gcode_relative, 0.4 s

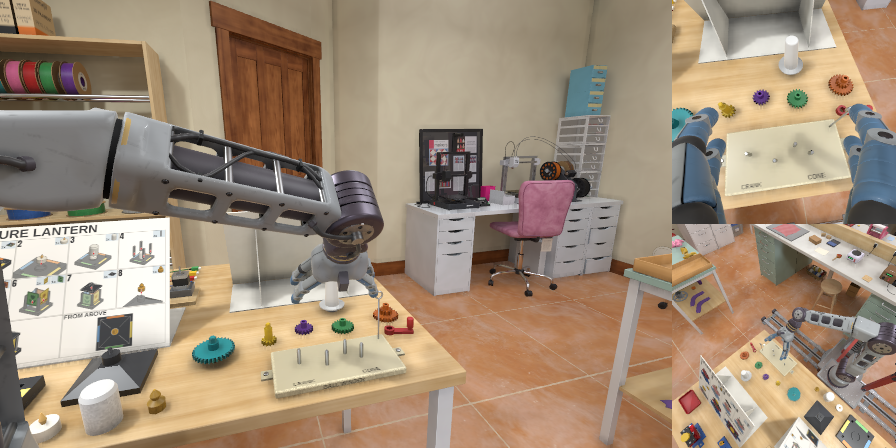R 605 -388 166, 69 -7 -72, -11 -99 0, 126, tips 18 -74 147, 18 74 147, -18 74 147, -18 -74 147. Camera 31 -253 424, 95 -23 -22, -24 -97 -2

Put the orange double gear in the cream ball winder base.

G91 G1 X8.4 Y-10.4 Z0.1 A0.0 B0.0 C-2.0 S126.1
M100 (thumb) 0.0 1.9 0.0
M100 (index) 0.0 -1.9 0.0
M100 (middle) 0.0 -0.9 0.0
M100 (ring) 0.0 0.9 0.0
